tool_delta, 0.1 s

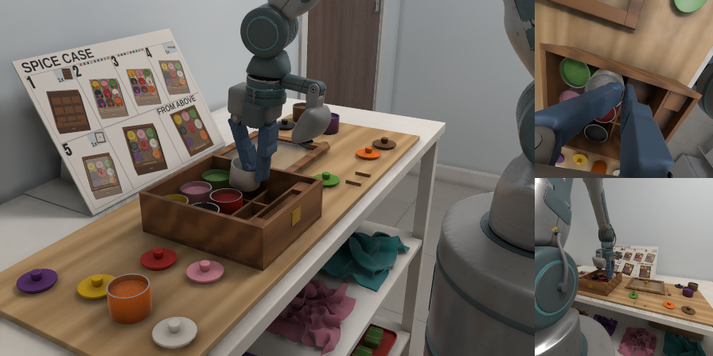R -14 383 885, -7 100 6, 86 9 -50, 4. Base. Camera 1270, 0 41 91, 100 0 0

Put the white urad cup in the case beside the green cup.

R500504509500500500496 B500500500
